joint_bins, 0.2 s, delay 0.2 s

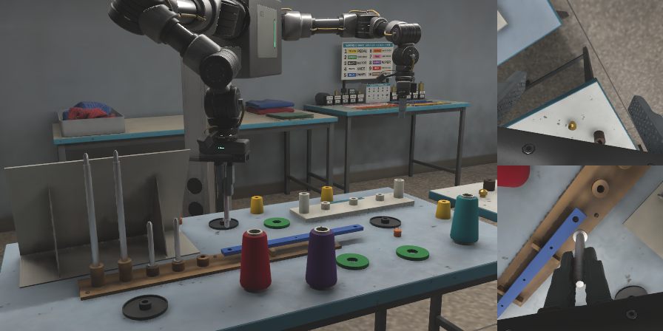R joints 74 99 -111 113 -54 -12 3, 217 -595 181, 0 0 -100, -99 -12 0, 11. L joints 91 31 -102 85 -78 2 144, 573 263 273, 0 0 -100, 0 100 0, 110. Torso joints 881. Camera 649 -1589 485, -34 91 -22, 94 35 -2

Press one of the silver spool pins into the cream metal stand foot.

128 107 134 135 117 122 142 0 128 127 128 127 128 128 127 255 128
